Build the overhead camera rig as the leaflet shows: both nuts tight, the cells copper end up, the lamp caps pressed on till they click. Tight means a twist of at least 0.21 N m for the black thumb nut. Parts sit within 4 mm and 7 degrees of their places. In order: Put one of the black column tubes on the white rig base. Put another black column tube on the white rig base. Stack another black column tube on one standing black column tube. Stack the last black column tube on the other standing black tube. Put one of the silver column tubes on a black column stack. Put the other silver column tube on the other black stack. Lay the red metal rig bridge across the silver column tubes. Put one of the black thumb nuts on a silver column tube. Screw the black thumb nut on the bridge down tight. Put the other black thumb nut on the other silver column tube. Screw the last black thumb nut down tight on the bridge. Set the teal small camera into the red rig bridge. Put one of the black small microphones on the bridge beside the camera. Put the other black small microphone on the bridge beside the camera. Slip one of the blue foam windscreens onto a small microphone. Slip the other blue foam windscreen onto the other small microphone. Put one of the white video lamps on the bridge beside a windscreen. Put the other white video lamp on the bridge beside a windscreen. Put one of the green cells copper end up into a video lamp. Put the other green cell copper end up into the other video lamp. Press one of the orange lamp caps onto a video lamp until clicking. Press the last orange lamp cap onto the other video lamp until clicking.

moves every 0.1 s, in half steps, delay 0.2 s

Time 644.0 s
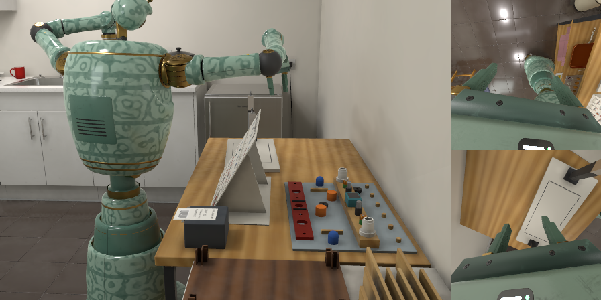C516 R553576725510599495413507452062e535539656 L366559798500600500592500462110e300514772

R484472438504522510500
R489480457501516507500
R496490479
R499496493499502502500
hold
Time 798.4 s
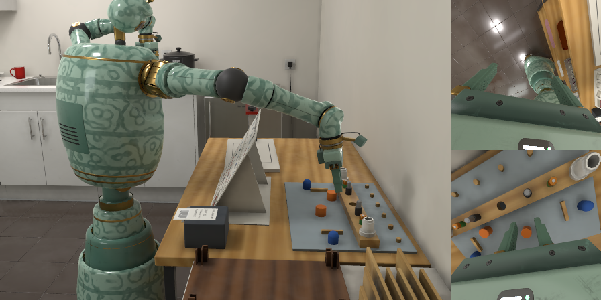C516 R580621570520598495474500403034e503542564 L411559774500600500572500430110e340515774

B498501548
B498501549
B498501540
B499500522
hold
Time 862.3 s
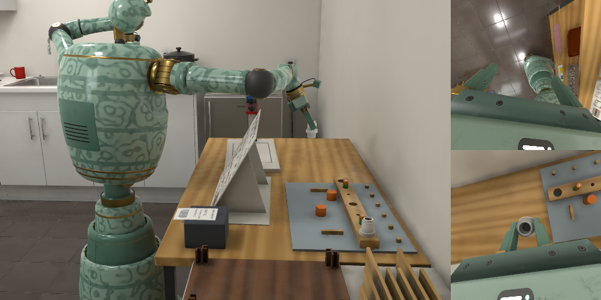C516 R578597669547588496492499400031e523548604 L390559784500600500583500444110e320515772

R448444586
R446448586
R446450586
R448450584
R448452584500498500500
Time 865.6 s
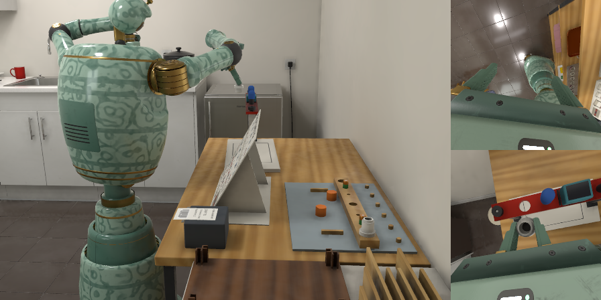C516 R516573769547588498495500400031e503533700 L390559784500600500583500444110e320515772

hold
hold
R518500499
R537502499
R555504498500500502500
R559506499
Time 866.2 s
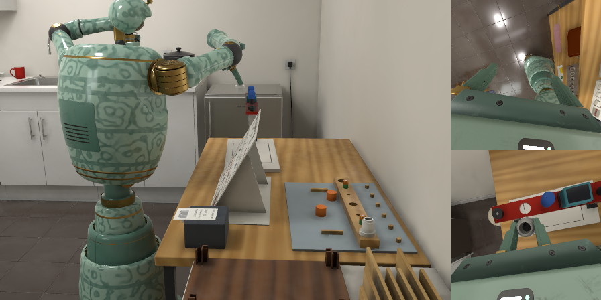C516 R519573769547588498495500400031e503533699 L390559784500600500583500444110e320515772

R545512498
R523516498
R508510499
hold
hold
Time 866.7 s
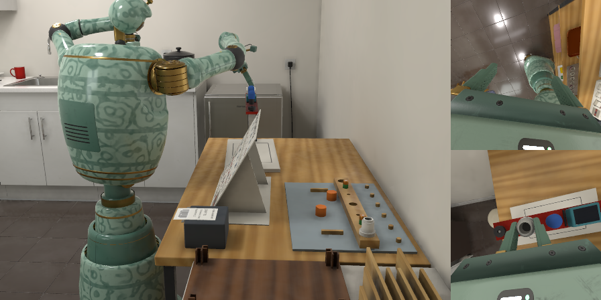C516 R530576769547588497495500400031e505537698 L390559784500600500583500444110e320515772

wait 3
R500504498
R500508498
R500510498
R500510500
R500510500
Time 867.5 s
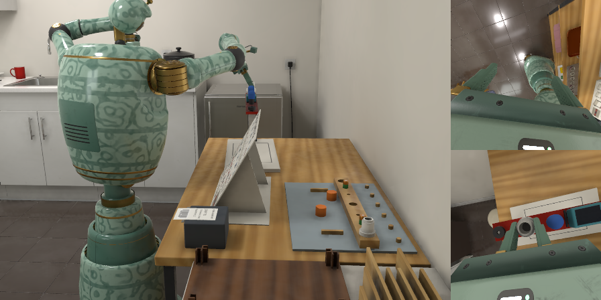C516 R530577769547588498495500400031e506538698 L390559784500600500583500444110e320515772

R498510500
R498510498
R500510498
R500510500
R498510500
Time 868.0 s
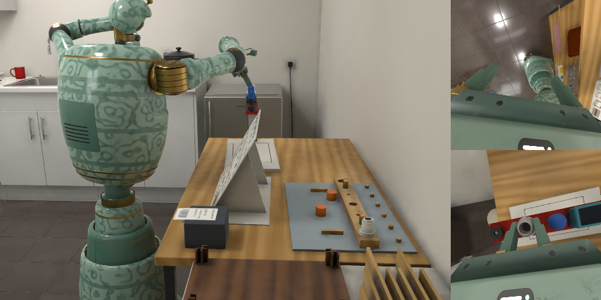C516 R530581768547588498495500400031e506540698 L390559784500600500583500444110e320515772

R498508498
R500504498
hold
hold
hold
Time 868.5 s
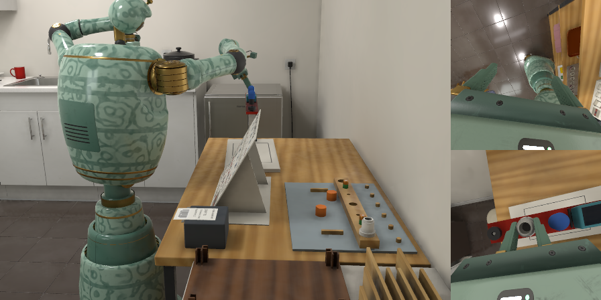C516 R530582769547588498495500400031e506540698 L390559784500600500583500444110e320515772

R500500500500500500515
R500500500500500500510
hold
hold
R498496498
R500480498
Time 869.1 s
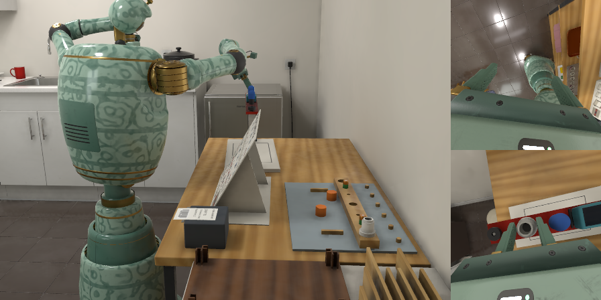C516 R530583769547588498495500400041e506541698 L390559784500600500583500444110e320515772

R500460498
R505440495
R513432486500500502505
R530452459
R548482427500498502500
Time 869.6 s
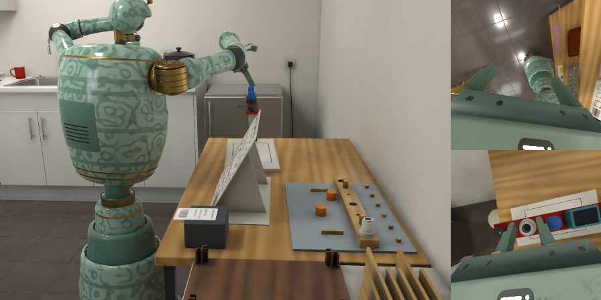C516 R531571767546589498495500400046e506535697 L390559784500600500583500444110e320515772

R552508404
R546520394499498504500
R540524393497498504500
R538524393497498504500
R538526393497498504500
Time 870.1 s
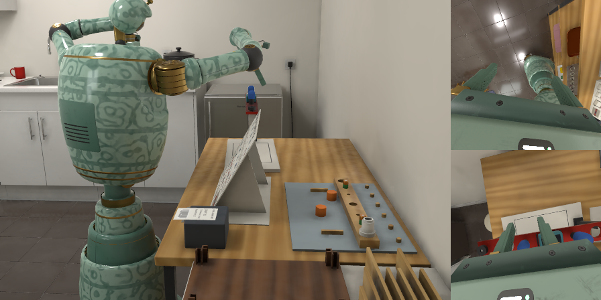C516 R542571747545589499497500400046e521535679 L390559784500600500583500444110e320515772

R540526391499498506500
R540528393
R539528395499498504500
R539530395499498504500
R539530395499498504500
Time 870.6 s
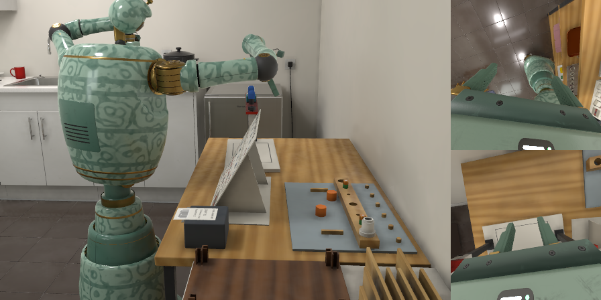C516 R553578716543590500500500400046e532542645 L390559784500600500583500444110e320515772

R541532398499498504500
R541532400499498504500
R540534402499498504500
R540536402
R542538402500498502500
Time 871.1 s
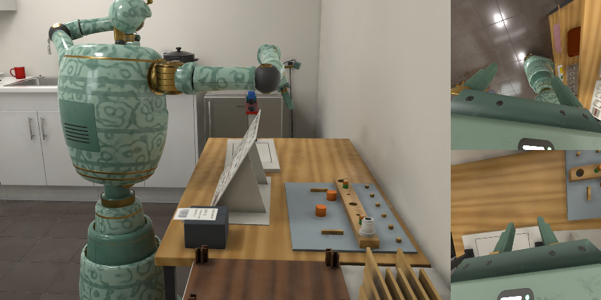C516 R563586691540592501502500400046e530546623 L390559784500600500583500444110e320515772

R542538402500498502500
R542538404499498504500
R544540404499498504500
R544542404502498502500
R543542406502498502500
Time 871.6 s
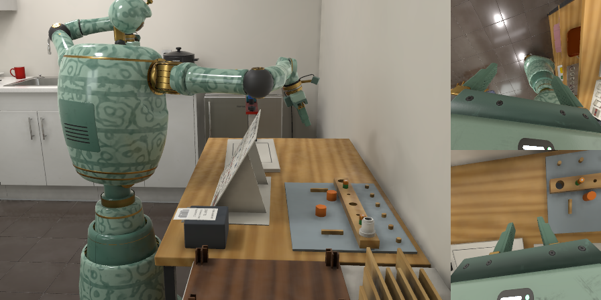C516 R574596665537593501504499400046e522547602 L390559784500600500583500444110e320515772

R544542404
R543542406500496502500
R543540408
R540536416
R530528434500498500500
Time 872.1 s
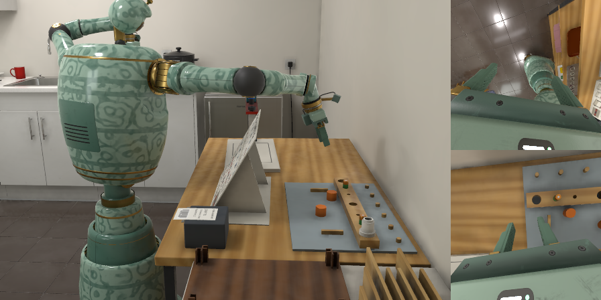C516 R586608640535594502507499400046e515544591 L390559784500600500583500444110e320515772

R520520455
R510508477
R501502492500500500500
hold
hold
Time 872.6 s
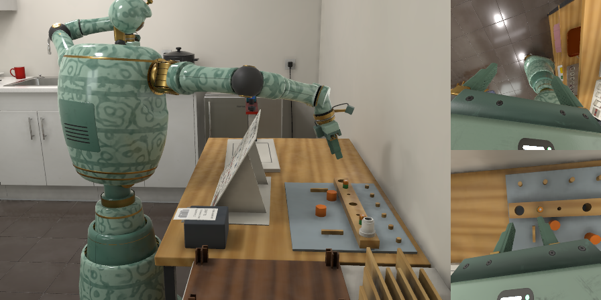C516 R592614627534594502508499400046e513544589 L390559784500600500583500444110e320515772

hold
hold
R500498502
R500500502
R500500502
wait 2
B498499500
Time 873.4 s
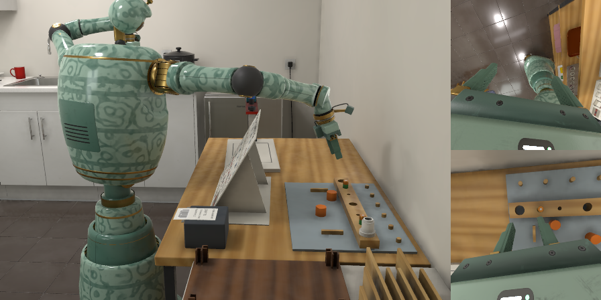C516 R592614627534594502508499400046e513544589 L390559784500600500583500444110e320515772

B492496500
B484491500
B476486500
B469482500
B464478500
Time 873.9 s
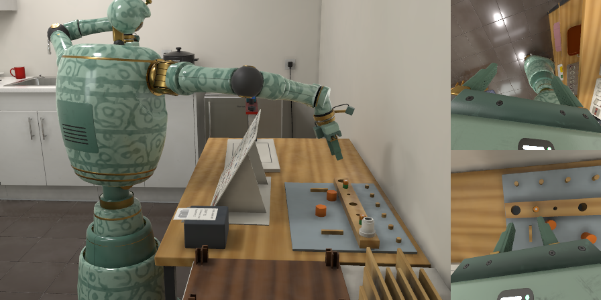C516 R591614622534594502508499400046e513544586 L389559779500600500583500444110e319515768

B460476500
B459476501
B459476501
B461477500
B465480500
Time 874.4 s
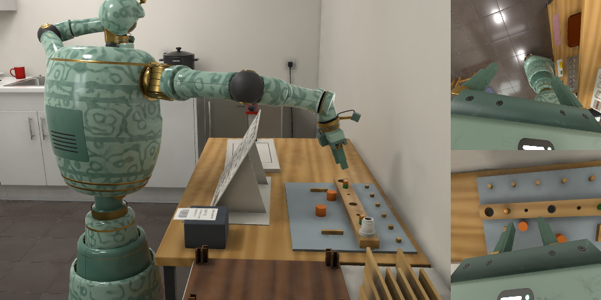C516 R590614596534594502508499400046e511544558 L387558753500600500583500444110e317515741

B471484500
B478488500
B487492500
hold
hold
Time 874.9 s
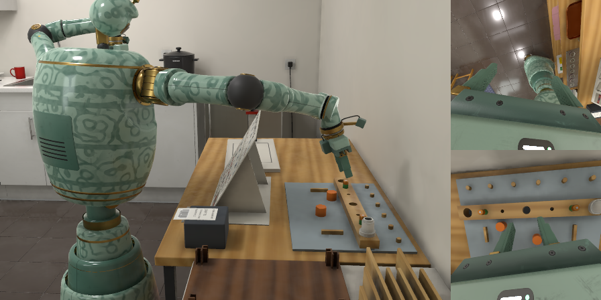C516 R588614580534594502508500400046e510544544 L386558737500600500583500444110e316515726

hold
hold
hold
hold
hold
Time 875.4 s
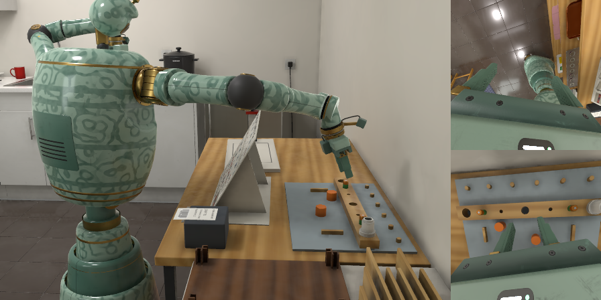C516 R588614580534594502508499400046e510544542 L386558737500600500583500444110e316515725

hold
hold
R501502484500502498500
R502506466500504498500
R505510440501506496500
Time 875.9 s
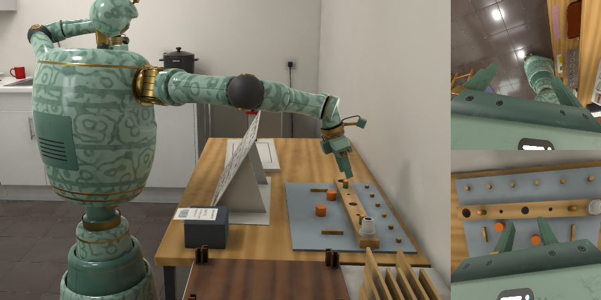C516 R588614579535594502508499400046e510544542 L386559737500600500583500444110e316515725

R507514418501508492500
R507518404499510492500
R506520399499510492500
R507520398501510492500
R509518396502510490500
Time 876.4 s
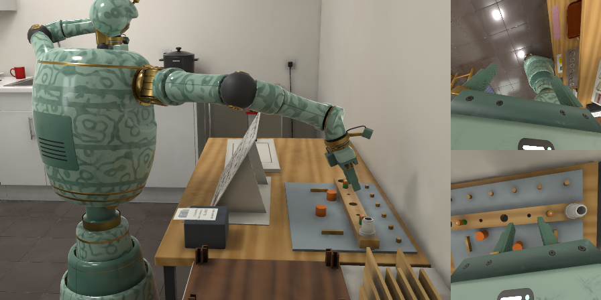C516 R590618561539592500501499400046e505542538 L386559737500600500583500444110e316515725

R508516400500510490500e486510485
R506514410499510492500e488516488
R506512434499508494500
R504508454
R500502476500502498500
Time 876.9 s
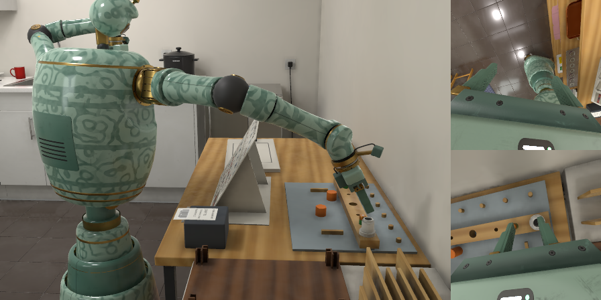C516 R592623534546589497492500400046e501544533 L386559737500600500583500444110e316515725

R499500492
hold
hold
R498514500498502502500
R498528500496502501500
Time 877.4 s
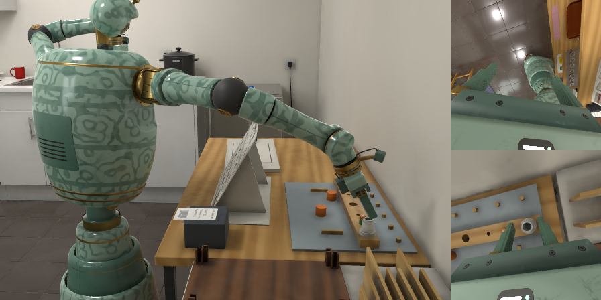C516 R592623531547588496491500400046e500544533 L386559737500600500583500444110e316515725

R498540500496500501500
R500542500
R500534500
R498522498
R498510500
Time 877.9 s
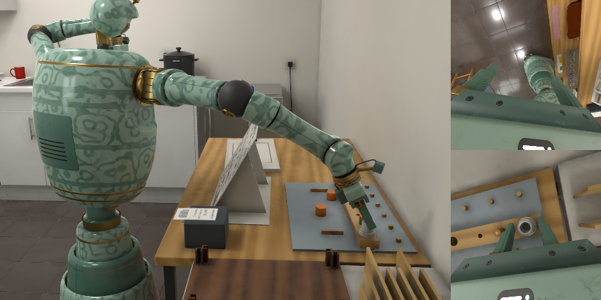C516 R592633531546589494491498400046e504547537 L386559737500600500583500444110e316515725

hold
R500500500
hold
R500500500500500500460
R500498500500500500460
R498498500500500500469
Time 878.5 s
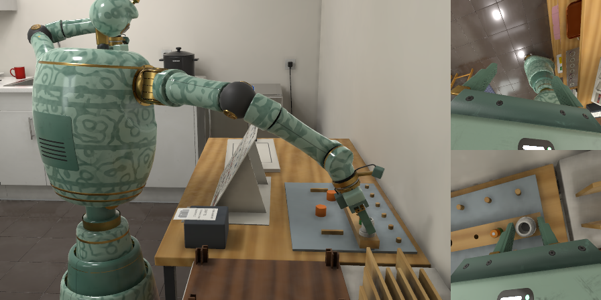C516 R592634531546589494491498400045e505547537 L386559737500600500583500444110e316515725

hold
hold
hold
R500482500
R500462502
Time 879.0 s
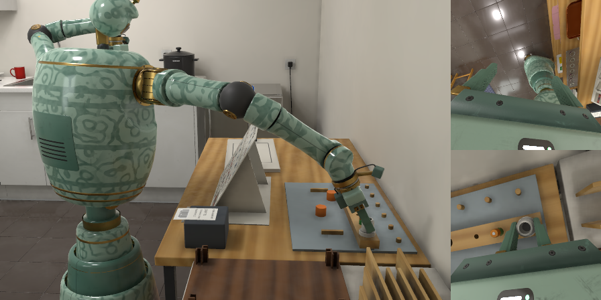C516 R591634531546589494491498400031e505547537 L386559737500600500583500444110e316515725

R497442508
R494428521
R487432550
R481444580
R478450598
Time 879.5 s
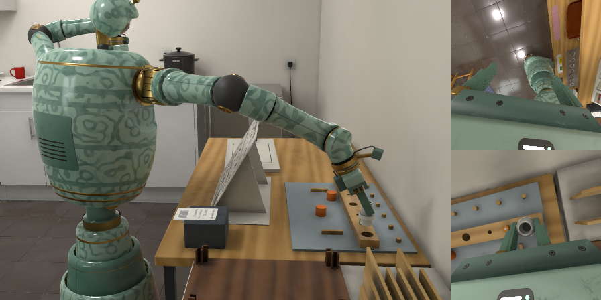C516 R591621534546588494491498400031e501543533 L386559737500600500583500444110e316515725

R477452604e496484499
R477454606502498502500e504496503
R477454606
R477454604
R477456604
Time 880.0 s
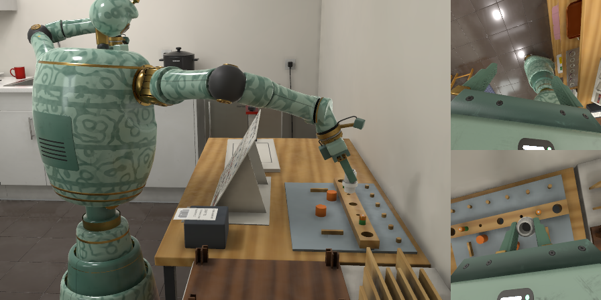C516 R585607560547588494491498400031e498537532 L386558737500600500583500444110e316515725

R477454606
R477454604500498502500
R477454604
R477454604
R477452602
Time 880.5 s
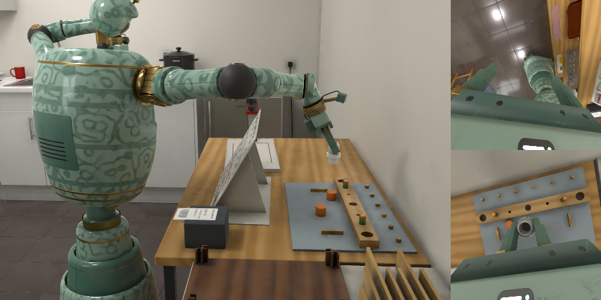C516 R580595588546588494492498400031e504536537 L386559737500600500583500444110e316515725

R477452602500498500500
R477454602
R477454602
R479452604
R479452602e543530599
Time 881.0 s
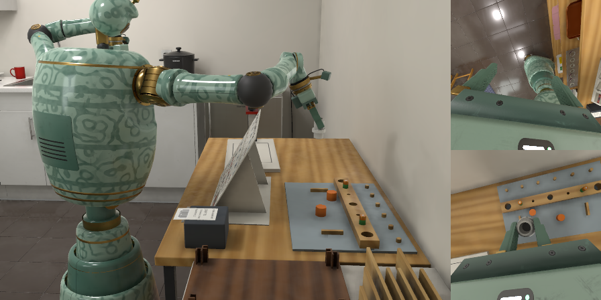C516 R574583615546589495492499400031e516544551 L386559737500600500583500444110e316515725

R477452602498498498500e536512604
R478450600
R478452600
R476456599
R470462596e504466588
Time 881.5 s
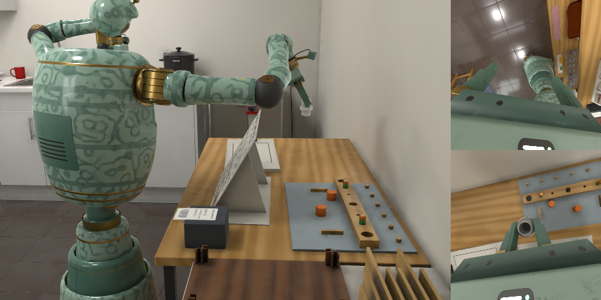C516 R568570643546589495493498400031e527550578 L386559737500600500583500444110e316515725

R465466593e498454579
R459472588502498498500e493456572
R454478583e489460571
R449486578e485464568
R445494577e482474568
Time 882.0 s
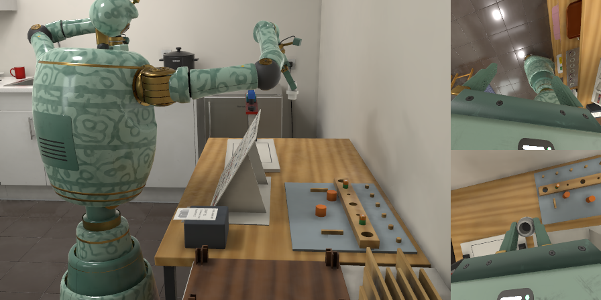C516 R558561671547588496493499400031e527538606 L386559737500600500583500444110e316515725

R440500574e478478563
R434506569e477484561
R429512566e475490560
R425520564e472494562
R420524561e471496560
